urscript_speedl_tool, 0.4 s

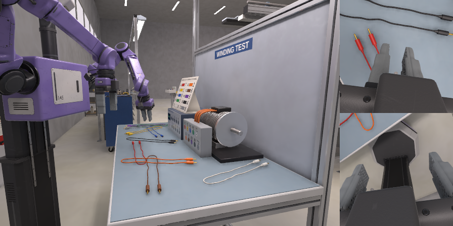R -251 92 763, 0 100 0, -14 0 -99, 94. L -133 192 1106, 10 93 35, 96 1 -28, 22. Base. Camera 351, 0 14 99, 100 1 0

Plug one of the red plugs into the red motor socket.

speedl(in_tool([0.000, 0.000, 0.000, 0.00, 0.00, 0.00]), a=5) # right
rq_move(0) # right
speedl(in_tool([-0.065, -0.030, 0.066, 0.27, 0.17, -0.63]), a=5) # left
rq_move(195) # left
set_base([0.000, 0.000, 0.000])
